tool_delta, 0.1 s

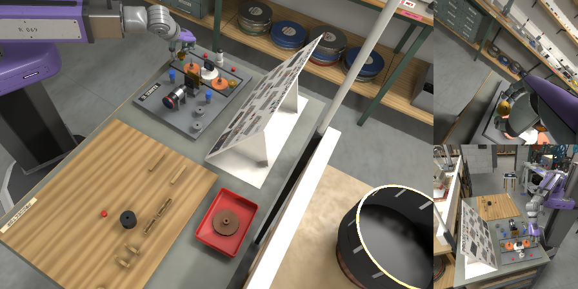R -82 778 915, -1 100 -2, 60 2 80, 36, tips 16 23 122, 24 75 123, 6 73 123, -8 31 78, -18 32 70. Base. Camera 842, 5 83 56, 100 -6 0

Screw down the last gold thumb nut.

R498501500498500445490t499505500i500493500m500495500r500500500l501500500 B500500500
